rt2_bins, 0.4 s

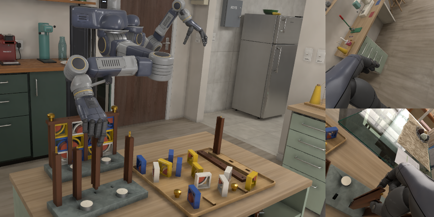R 141 -640 207, -1 1 -100, 70 -71 -1, 14, tips 15 26 124, 15 64 125, 6 45 63, -10 42 57, -21 38 54. L 430 382 444, 0 0 -100, -100 0 0, 96, tips 15 12 123, 21 -106 124, 4 -106 125, -13 -107 122, -28 -104 102. Base. Camera 402 -1561 604, -6 96 -28, 99 9 7

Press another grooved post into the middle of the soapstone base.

0 127 129 120 128 128 128 255 128 128 128 128 128 128 128 128 128 128 128 128 128 128 128 128 128 128 128 128 128 0 128 128 128 128 128 128 128 128 128 128 128 128 128 128 128 128 128 128
